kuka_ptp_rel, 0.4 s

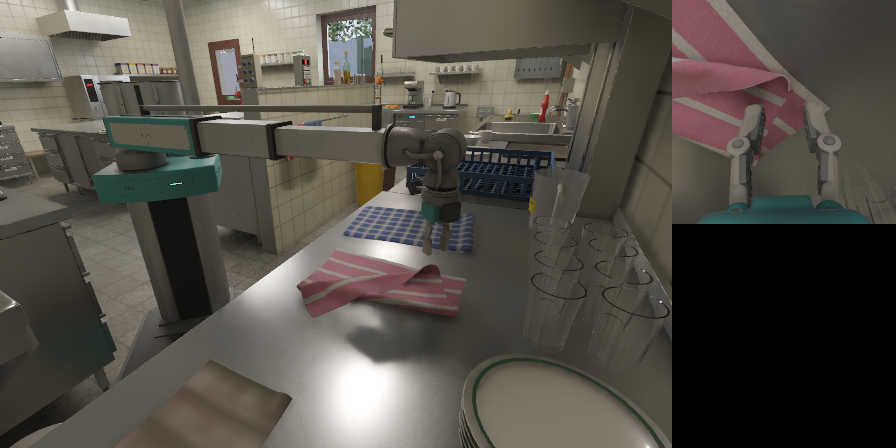R joints -46 217 236 1 -90 40, 699 672 66, -1 1 -100, -10 99 1, 28. Torso joints 612. Camera 1215 336 376, -89 23 -40, 26 97 -3

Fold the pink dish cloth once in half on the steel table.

PTP_REL {A1 0.72, A2 -3.8, A3 -4.0, A4 0.02, A5 -0.10, A6 -7.72}
SET_torso({t1 1.1})
